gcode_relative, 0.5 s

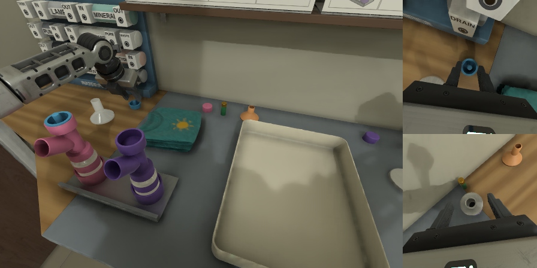R 604 -469 78, 56 -37 -75, -55 -83 0, 76. L 601 398 45, 42 2 -91, 5 -100 0, 36. Base. Head 15 43. Camera 120 21 394, 71 19 -68, 26 -97 0

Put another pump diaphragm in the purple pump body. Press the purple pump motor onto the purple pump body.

T1 G91 G1 X0.5 Y-0.1 Z-25.6 A0.1 B-0.2 C0.0 S36.3
T2 G91 G1 X1.7 Y-0.3 Z-9.8 A0.1 B0.1 C-0.1 S0.0
